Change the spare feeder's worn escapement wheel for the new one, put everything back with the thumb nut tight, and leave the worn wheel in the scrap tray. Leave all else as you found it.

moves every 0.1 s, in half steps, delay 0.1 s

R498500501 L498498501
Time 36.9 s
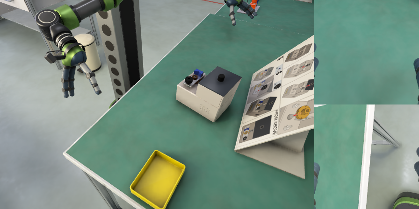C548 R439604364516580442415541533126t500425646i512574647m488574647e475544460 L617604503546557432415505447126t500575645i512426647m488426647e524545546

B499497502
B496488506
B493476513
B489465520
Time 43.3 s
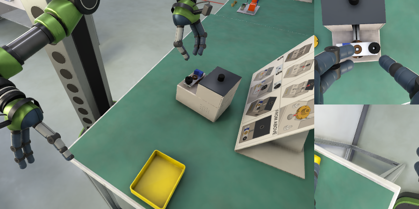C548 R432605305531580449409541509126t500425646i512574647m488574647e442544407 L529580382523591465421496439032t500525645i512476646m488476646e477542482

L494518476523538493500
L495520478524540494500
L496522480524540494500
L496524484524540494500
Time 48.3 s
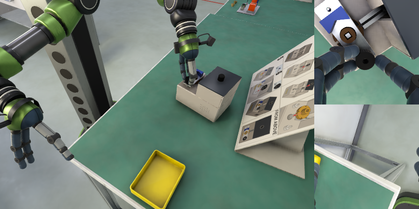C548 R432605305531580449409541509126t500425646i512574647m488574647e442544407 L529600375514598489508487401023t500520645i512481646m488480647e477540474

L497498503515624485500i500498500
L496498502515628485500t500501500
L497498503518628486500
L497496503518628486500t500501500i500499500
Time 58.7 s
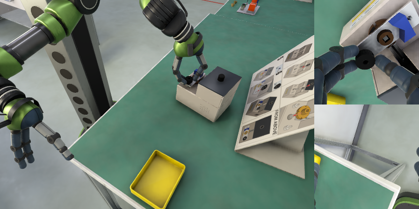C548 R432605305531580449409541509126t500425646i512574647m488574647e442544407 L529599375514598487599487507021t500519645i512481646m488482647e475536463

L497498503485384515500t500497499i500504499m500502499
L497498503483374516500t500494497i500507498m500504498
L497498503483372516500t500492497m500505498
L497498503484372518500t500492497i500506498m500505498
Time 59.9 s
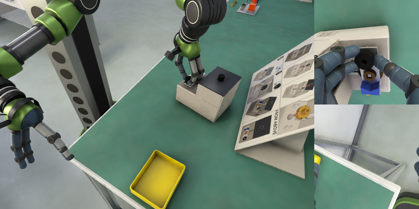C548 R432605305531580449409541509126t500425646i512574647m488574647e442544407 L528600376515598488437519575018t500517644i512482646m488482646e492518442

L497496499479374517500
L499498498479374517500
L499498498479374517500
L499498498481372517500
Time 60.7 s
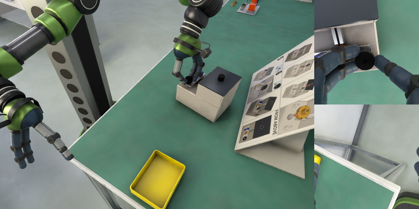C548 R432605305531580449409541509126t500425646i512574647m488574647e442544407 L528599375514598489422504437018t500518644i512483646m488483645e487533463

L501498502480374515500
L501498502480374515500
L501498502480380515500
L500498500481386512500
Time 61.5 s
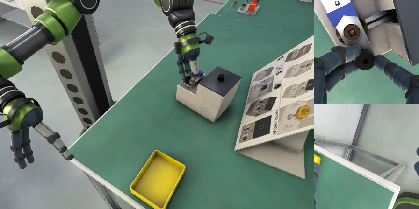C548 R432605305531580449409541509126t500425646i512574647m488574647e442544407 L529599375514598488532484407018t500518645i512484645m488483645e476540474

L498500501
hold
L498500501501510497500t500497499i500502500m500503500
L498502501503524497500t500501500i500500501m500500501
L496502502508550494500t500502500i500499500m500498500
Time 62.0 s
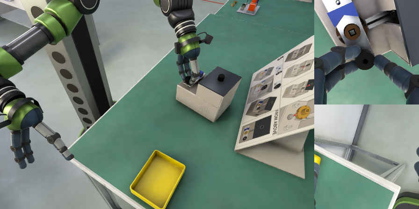C548 R432605305531580449409541509126t500425646i512574647m488574647e442544407 L529599375514598487532483407018t500518645i512483646m488482645e476540475

L496504502511578491500t500503500i500498500m500497500
L496504502514602488500
L498500501514616488500m500499500
L496498502516624487500m500501500
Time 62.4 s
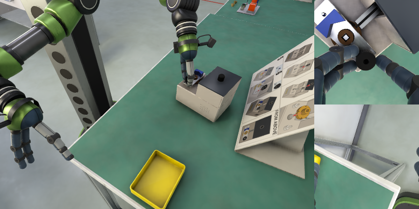C548 R432605305531580449409541509126t500425646i512574647m488574647e442544407 L528600375514598488494489401024t500521645i512481646m488480646e478539473

L496496502515628485500t500501500i500499500m500500501
L497496503517630484500i500498500m500499500
L495496504518628486500t500501500i500498500m500498500
L497498503520628485500t500501500i500498500
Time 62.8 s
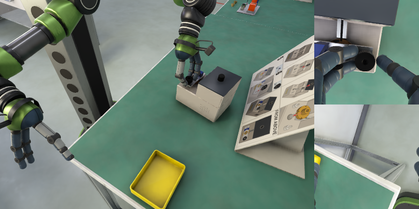C548 R432605305531580449409541509126t500425646i512574647m488574647e442544407 L528600375515598487428502431025t500522645i512480646m488480646e485535466

L497498503520628485500
L498498505520628485500
L498496505520628485500
L498496505520628485500
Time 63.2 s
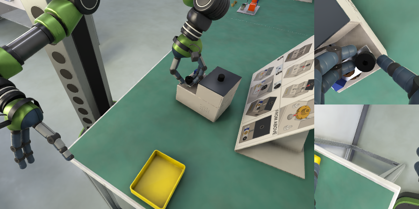C548 R432605305531580449409541509126t500425646i512574647m488574647e442544407 L528600375515598486401515500028t500523645i512478646m488478646e492527454

L498496505522628484500
L498498505521626483500
L498498505521626483500
L500498504519626483500
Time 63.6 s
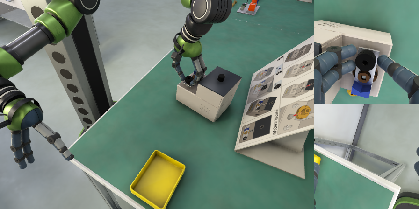C548 R432605305531580449409541509126t500425646i512574647m488574647e442544407 L528600375514598486430519569028t500523645i512478646m488478646e493519444

L500496504519628483500
L500498504518628481500
L500498504518628481500
L501498502518628481500
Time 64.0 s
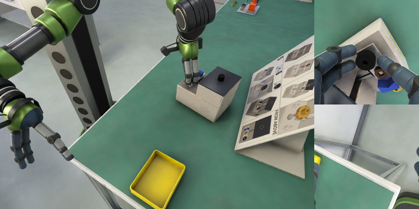C548 R432605305531580449409541509126t500425646i512574647m488574647e442544407 L528600375513598487498514599028t500523645i512478646m488478646e488519442

L501498502518628481500
L500498500518628481500
L499498503516628480500
L498498501516628480500
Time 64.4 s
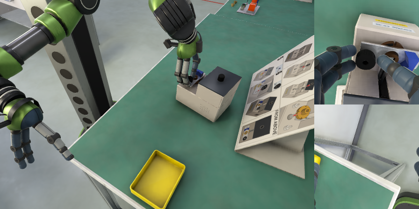C548 R432605305531580449409541509126t500425646i512574647m488574647e442544407 L529600375513598488568501573028t500523645i512478646m488478646e481527449

L499498503516626480500
L500498500515612483500
L501498502508572488500
L501498502504534494500
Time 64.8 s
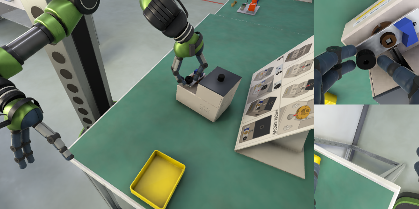C548 R432605305531580449409541509126t500425646i512574647m488574647e442544407 L529600375513598488599488508028t500523645i512478646m488478646e476535461

hold
hold
hold
L497498503498496501500t500496500i500504500m500504500
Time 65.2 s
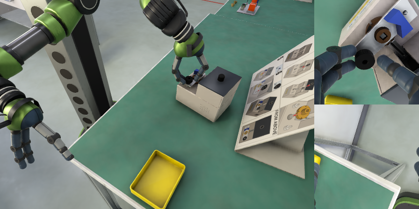C548 R432605305531580449409541509126t500425646i512574647m488574647e442544407 L529599375514598488599485493028t500523645i512478646m488478646e475536464

L497500503496490502500
L497500503494480502500t500496500i500504500
L499498503495466504500t500496500i500504500m500504500
L499498503490436508500t500501500i500499500
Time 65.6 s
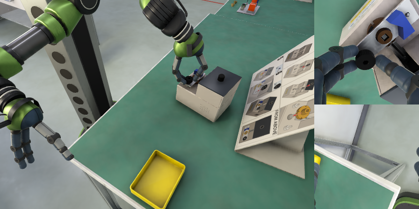C548 R432605305531580449409541509126t500425646i512574647m488574647e442544407 L529600375514598487599486498021t500520645i512481646m488481646e475536463

L499498503488406512500t500499500i500500501m500499500
L497498503483384516500t500496499i500503499m500501499
L497498503483374516500t500492498i500506499m500503499
L497498503484372518500t500491497i500507498m500506499
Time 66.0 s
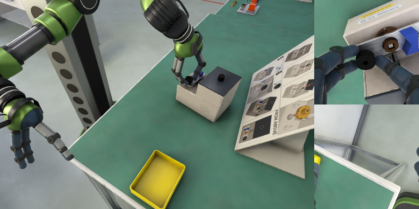C548 R432605305531580449409541509126t500425646i512574647m488574647e442544407 L529600375514598487589493544021t500519645i512481647m488482646e478532455

L495498504484372518500m500505499
L495498504484374518500t500491497m500505499
L494498502484374518500i500507497
L494496502484374518500m500505498
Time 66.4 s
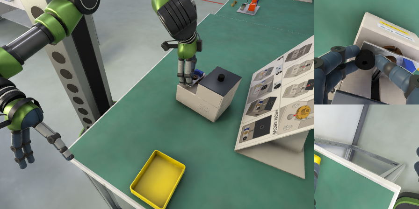C548 R433605305531580449409541509126t500425646i512574647m488574647e442544407 L529600375514598487535508594018t500517645i512482647m488483646e484523445

L494496500482372519500t500493498
L496498500482372519500
L496498500480372519500t500494498i500506498
L496498500479374517500t500493498i500507498m500506498
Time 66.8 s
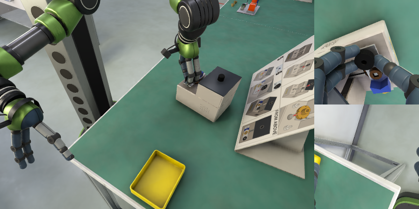C548 R433605305531580449409541509126t500425646i512574647m488574647e442544407 L528600376515598488460517590017t500517645i512482647m488483646e491517441

L497498499479374517500
L497498499481374517500
L499498498481372517500t500495499m500505498
L499498498481372517500t500494498m500506498
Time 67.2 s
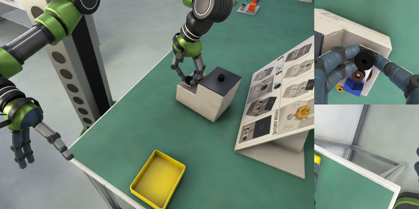C548 R432605305531580449409541509126t500425646i512574647m488574647e442544407 L528600375514598488409518537017t500517645i512482647m488483646e493522448

L499498498478372516500t500493498
L500498500478374516500i500507497
L500498500480374515500
L500498500480374515500
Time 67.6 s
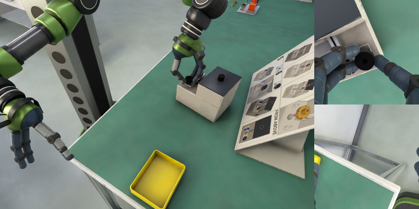C548 R432605305531580449409541509126t500425646i512574647m488574647e442544407 L528600375514598488408509462017t500517645i512483647m488483646e489531460

L500498500480374515500t500495498i500504498m500503499
L500498500478374516500
L500498500478374516500
L501498502480380515500t500494498
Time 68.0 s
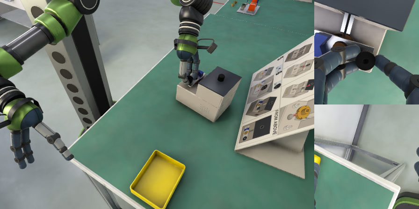C548 R432605305531580449409541509126t500425646i512574647m488574647e442544407 L528599375514598489459495409018t500518645i512483646m488483645e482538470

L501498502481386512500t500493498i500505499m500504500
L500498500484414509500t500494498i500503499m500503500
L497498499489450505500
Lt500493498
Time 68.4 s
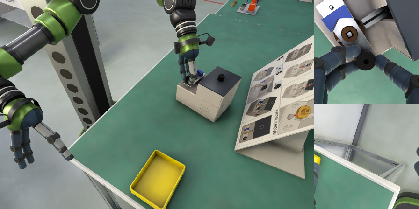C548 R432605305531580449409541509126t500425646i512574647m488574647e442544407 L529599375514598488525485404018t500518645i512483646m488483646e476540474

L498500501i500505499m500505499
Lt500492497i500506498m500506498
hold
L499500503502510499500t500497499i500503499m500503499
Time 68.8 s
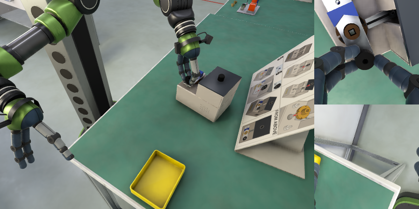C548 R432605305531580449409541509126t500425646i512574647m488574647e442544407 L529599375514598487533483407018t500517645i512483646m488483646e476540475

L497500503505524496500t500501500i500499500m500500501
L497502503508550494500t500502500i500498500m500498500
L497502503511578491500t500503500i500497500m500497500
L499502503514602488500t500503500i500497500m500496500
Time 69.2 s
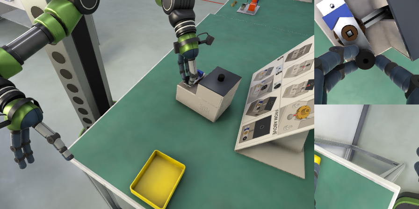C548 R432605305531580449409541509126t500425646i512574647m488574647e442544407 L528599375514598488516486402021t500520645i512481646m488482646e476540475

L498498501515616485500i500498500m500498500
L496498502515624485500t500502500
L496496500516628487500m500499500
L496498502518628486500i500499500
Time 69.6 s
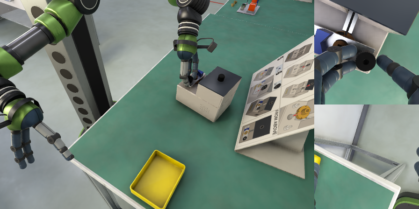C548 R432605305531580449409541509126t500425646i512574647m488574647e442544407 L528600375515598488451497413027t500523646i512479646m488479646e481538470

L497496503518628486500m500499501
L498498505518628486500
L498498505520628485500
L498498505520628485500
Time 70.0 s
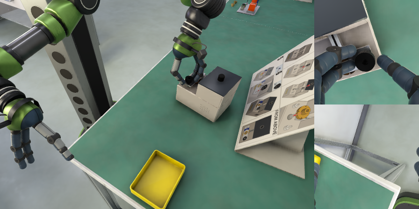C548 R432605305531580449409541509126t500425646i512574647m488574647e442544407 L528600375515598487405510471028t500523646i512478646m488478647e489531460

L497496503520628485500
L498496505520628485500
L498496505521628483500
L498498505521626483500
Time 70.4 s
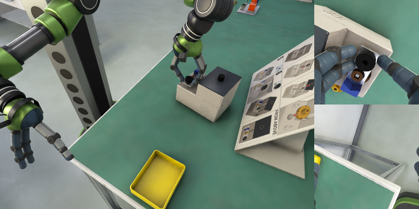C548 R432605305531580449409541509126t500425646i512574647m488574647e442544407 L528600375514598486413519546028t500523646i512478646m488478647e493522449

L498498505521626483500
L500498504519626483500
L500496504518628481500
L502498504518628481500
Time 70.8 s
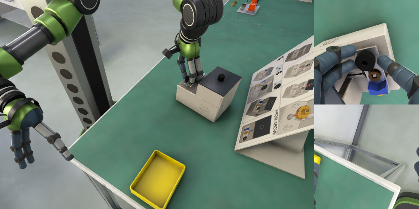C548 R432605305531580449409541509126t500425646i512574647m488574647e442544407 L528600375513598487470517594028t500523646i512478646m488478647e491517442

L499498503518628481500
L501498502518628481500
L501498502518628481500
L501498502518628481500
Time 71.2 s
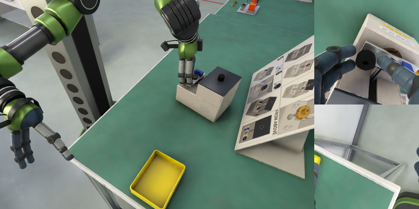C548 R432605305531580449409541509126t500425646i512574647m488574647e442544407 L529599375513598487544506589028t500523646i512478646m488478647e484523445

L499498503518628481500
L499498503516628480500
L499498503516628480500
L500498500513612484500
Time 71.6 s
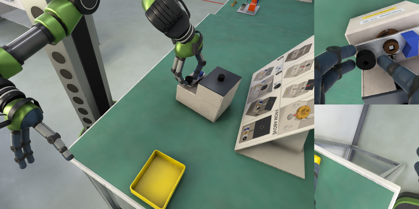C548 R432605305531580449409541509126t500425646i512574647m488574647e442544407 L529599375513598488594492534028t500523646i512478646m488478647e478531455

L500498500508572488500
hold
L499498503499510498500
hold
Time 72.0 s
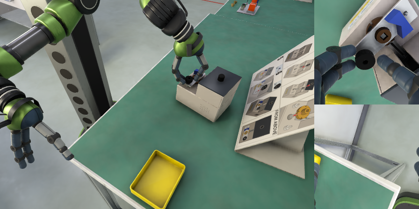C548 R432605305531580449409541509126t500425646i512574647m488574647e442544407 L529599375514598488599485493028t500523646i512478646m488478647e475536464

hold
hold
hold
L498500501498494501500t500497500i500502500m500503500
L498500501498488501500t500495500i500504500m500506500
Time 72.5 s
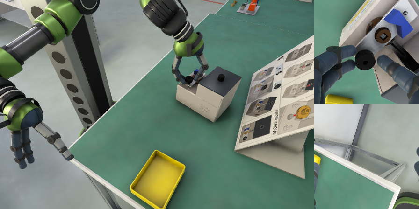C548 R432605305531580449409541509126t500425646i512574647m488574647e442544407 L529599375514598487599485493028t500523646i512478646m488478647e475537465

L498498501496480502500t500495500
L499498503495466504500t500495500i500504500m500506500
L497498503490436508500t500499500i500504501m500501500
L498500505488406512500t500497499i500501500m500503499
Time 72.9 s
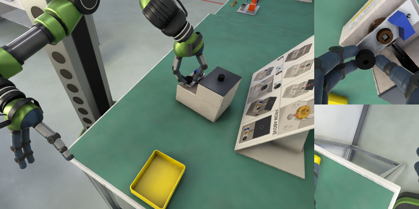C548 R432605305531580449409541509126t500425646i512574647m488574647e442544407 L529599375514598487599486503020t500519646i512481646m488482647e475536463

L498500505485384515500t500493497i500503498m500505497
L497498503483376516500t500490496i500505497m500507497
L497498503484372518500
L495498504484372518500t500492497
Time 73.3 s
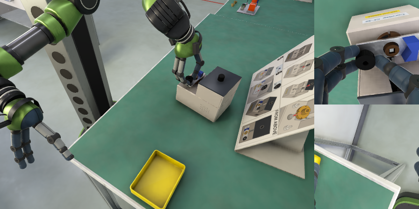C548 R432605305531580449409541509126t500425646i512574647m488574647e442544407 L529600375514598487580497560018t500518645i512482646m488483647e479530453

L494496502484372518500
L494496502484374518500t500493498m500507498
L496496502482374519500
L496496500481374517500
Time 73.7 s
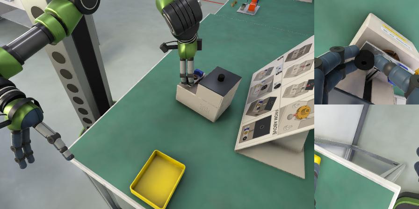C548 R433605305531580449409541509126t500425646i512574647m488574647e442544407 L529600376515598487516510598017t500517644i512482646m488483647e486521443

L496498500481372517500
L496498500481372517500
L497498499479372517500
L497498499479374517500
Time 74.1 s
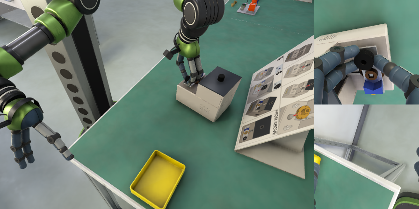C548 R432605305531580449409541509126t500425646i512574647m488574647e442544407 L528600376515598488444518581017t500517644i512482646m488483647e492518442

L499498498479374517500t500494498i500506498m500509496
L499498498479374517500
L499498498481374517500
L499498498480374515500m500507497
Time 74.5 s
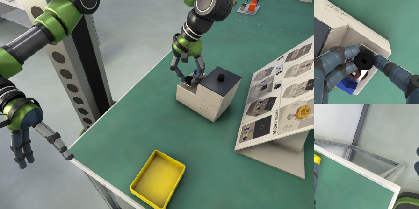C548 R432605305531580449409541509126t500425646i512574647m488574647e442544407 L528599375514598488403516518017t500517644i512482646m488483646e493524451

L500498500480372515500
L500498500480372515500
L500498500478372516500
L500498500478374516500
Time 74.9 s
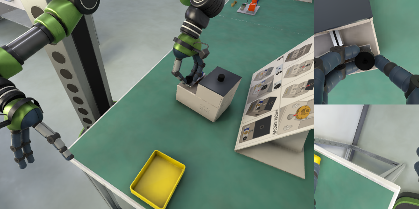C548 R432605305531580449409541509126t500425646i512574647m488574647e442544407 L528599375514598489417506445017t500517645i512482646m488484646e487533463

L501498502480374515500
L501498502480374515500t500495499i500502499m500504500
L501498502480380515500
L500498500481388512500i500501500m500503500
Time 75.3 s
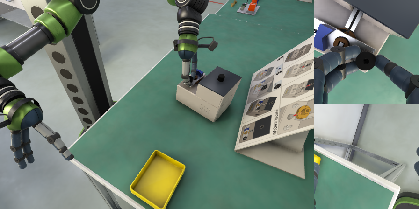C548 R432605305531580449409541509126t500425646i512574647m488574647e442544407 L528599375514598489477492403018t500518645i512483645m488484645e480539472

L500498500484414509500t500493498
L500498500489450505500
hold
Lt500493497i500504499m500506499
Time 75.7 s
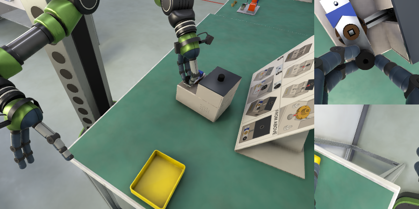C548 R432605305531580449409541509126t500425646i512574647m488574647e442544407 L529599375514598488531484406018t500518646i512482646m488483646e476540475

Lt500493497m500507498
Li500505499
L499502503502510499500t500497499i500502499m500503499
L499502503505524496500t500501500i500499500m500499500
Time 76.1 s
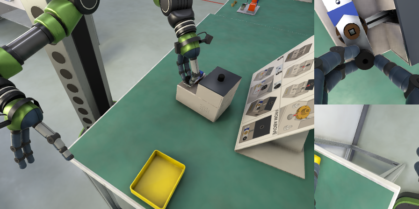C548 R432605305531580449409541509126t500425646i512574647m488574647e442544407 L529599375514598487533483407018t500518645i512482646m488483646e476540475

L497502503508550492500t500502500i500498500m500498500
L497502503511578489500t500503500i500497500m500497500
L497500503514602488500t500503500i500497500m500496500
L498498501516616487500i500498500
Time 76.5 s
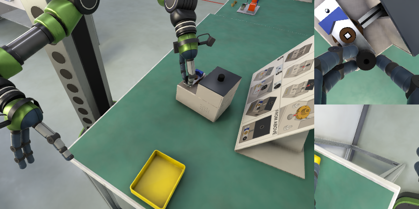C548 R432605305531580449409541509126t500425646i512574647m488574647e442544407 L528599375515598488502488401024t500521646i512480646m488481646e477540474

L496496502516624487500t500502500i500500501
L496498502516628487500
L496498502518630486500i500500501m500500501
L496498502518628486500i500499500
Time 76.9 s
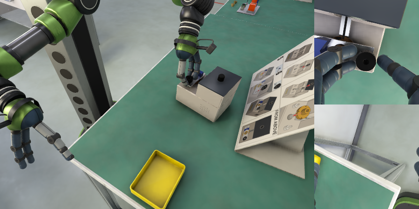C548 R432605305531580449409541509126t500425646i512574647m488574647e442544407 L528600375515598488435500424027t500523646i512479647m488478646e483537468

L497498503518628486500
L498498505520628485500
L496496506520628485500
L496496506520628485500
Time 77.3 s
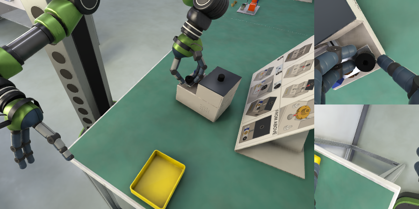C548 R432605305531580449409541509126t500425646i512574647m488574647e442544407 L528600375515598487401513490028t500523646i512478647m488478647e490529457

L498496505520628485500
L498498505519628483500
L498498505521626483500m500499500
L498498505521626483500
